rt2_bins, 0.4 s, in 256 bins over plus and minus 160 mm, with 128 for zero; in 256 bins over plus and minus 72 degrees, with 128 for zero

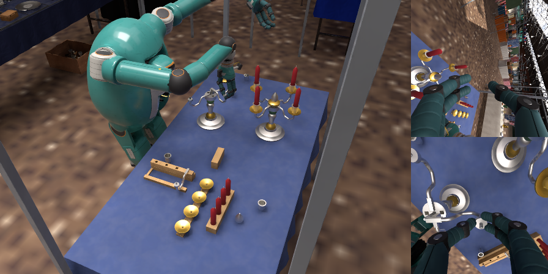R 427 52 991, 1 -4 -100, 87 -50 3, 10, tips 0 -14 145, 12 11 146, -12 15 146. L 558 234 1276, 75 -52 -42, 20 -43 88, 30, tips 0 24 145, 12 -23 147, -12 -23 146. Base. Camera 872 -1184 1883, -31 69 -66, 92 39 -2

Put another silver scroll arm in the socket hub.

0 128 128 121 127 128 128 255 128 128 128 128 128 128 128 128 128 128 128 128 128 128 128 193 128 128 128 128 128 128 128 128 128 128 128 128
